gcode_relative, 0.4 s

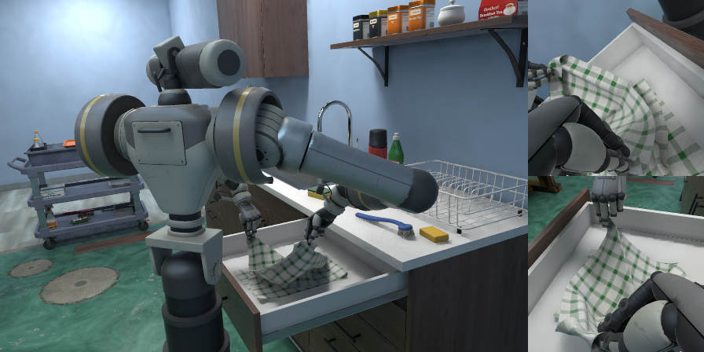R 364 -198 940, -60 23 -76, 68 65 -34, 0, tips 12 30 105, 20 39 104, 6 39 106, -8 36 47, -18 35 43. L 458 38 893, -1 0 -100, 60 80 -1, 0, tips 10 -35 106, 16 -43 106, 5 -43 107, -9 -36 47, -18 -35 43. Camera -672 -493 1425, 90 37 -25, 36 -93 -6

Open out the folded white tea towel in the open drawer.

T1 G91 G1 X-23.5 Y-11.7 Z56.5 A-3.2 B9.3 C-10.7 S0.0
T2 G91 G1 X41.5 Y-4.6 Z83.2 A-1.4 B1.0 C7.9 S0.0
